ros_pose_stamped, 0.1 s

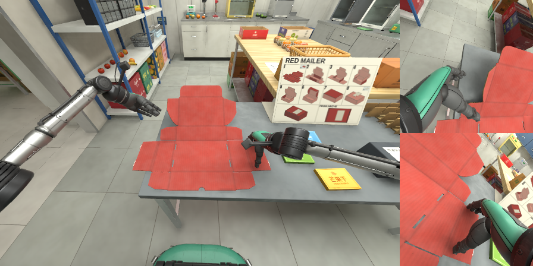R 488 -200 20, 4 -1 -100, 100 3 4, 96, tips 15 -12 123, 21 106 124, 4 107 126, -12 107 122, -28 103 103. L 644 208 95, -13 -79 -60, -83 -24 50, 96, tips 15 12 123, 21 -105 124, 4 -107 125, -12 -107 122, -29 -104 102. Base. Head 2 36. Camera 167 2 462, 69 2 -72, 3 -100 -1
right_pose: {position: {x: 0.4885, y: -0.2005, z: 0.0197}, orientation: {x: 0.698, y: 0.716, z: 0.011, w: 0.017}}
right_gripper: {position: 0.0960}
right_thumb: {thumb_x: 0.0147, thumb_y: -0.0120, thumb_z: 0.1227}
right_index: {index_x: 0.0213, index_y: 0.1060, index_z: 0.1241}
right_middle: {middle_x: 0.0042, middle_y: 0.1068, middle_z: 0.1256}
right_ring: {ring_x: -0.0124, ring_y: 0.1068, ring_z: 0.1220}
right_little: {little_x: -0.0276, little_y: 0.1030, little_z: 0.1030}
left_pose: {position: {x: 0.6440, y: 0.2082, z: 0.0951}, orientation: {x: 0.772, y: -0.451, z: 0.161, w: 0.418}}
left_gripper: {position: 0.0960}
left_thumb: {thumb_x: 0.0149, thumb_y: 0.0122, thumb_z: 0.1229}
left_index: {index_x: 0.0211, index_y: -0.1055, index_z: 0.1243}
left_middle: {middle_x: 0.0040, middle_y: -0.1065, middle_z: 0.1255}
left_ring: {ring_x: -0.0125, ring_y: -0.1066, ring_z: 0.1218}
left_little: {little_x: -0.0285, little_y: -0.1041, little_z: 0.1017}
base: {forward: 0.0000, left: 0.0000, turn_left: 0.000}
head: {pan: 0.028, tilt: 0.624}

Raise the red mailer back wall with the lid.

right_pose: {position: {x: 0.4887, y: -0.2008, z: 0.0138}, orientation: {x: 0.698, y: 0.716, z: 0.011, w: 0.017}}
right_thumb: {thumb_x: 0.0148, thumb_y: -0.0119, thumb_z: 0.1227}
right_index: {index_x: 0.0210, index_y: 0.1069, index_z: 0.1238}
right_middle: {middle_x: 0.0043, middle_y: 0.1068, middle_z: 0.1256}
right_ring: {ring_x: -0.0124, ring_y: 0.1070, ring_z: 0.1219}
right_little: {little_x: -0.0279, little_y: 0.1038, little_z: 0.1020}
left_pose: {position: {x: 0.6441, y: 0.2082, z: 0.0948}, orientation: {x: 0.772, y: -0.451, z: 0.161, w: 0.418}}
left_thumb: {thumb_x: 0.0148, thumb_y: 0.0119, thumb_z: 0.1234}
left_index: {index_x: 0.0212, index_y: -0.1054, index_z: 0.1243}
left_middle: {middle_x: 0.0041, middle_y: -0.1068, middle_z: 0.1251}
left_ring: {ring_x: -0.0125, ring_y: -0.1068, ring_z: 0.1217}
